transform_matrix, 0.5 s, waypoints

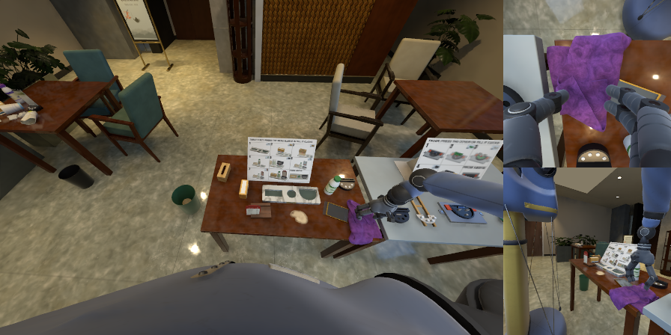R 510 -609 842, 0 1 -100, 4 100 1, 63, tips 0 -44 177, 15 42 178, -15 43 178. Base. Camera 128 -5 1741, 60 5 -80, 8 -100 -1
matrix: -0.999 0.042 -0.001 0.510 0.042 0.999 0.012 -0.609 0.002 0.012 -1.000 0.842; gripper: 0.063; thumb: 0.000 -0.044 0.177; index: 0.015 0.042 0.178; middle: -0.015 0.043 0.178
base: 0.000 0.000 0.000

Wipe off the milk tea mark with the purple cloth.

matrix: -1.000 -0.031 -0.004 0.498 -0.031 0.999 0.007 -0.609 0.004 0.008 -1.000 0.836; gripper: 0.064; middle: -0.015 0.042 0.178
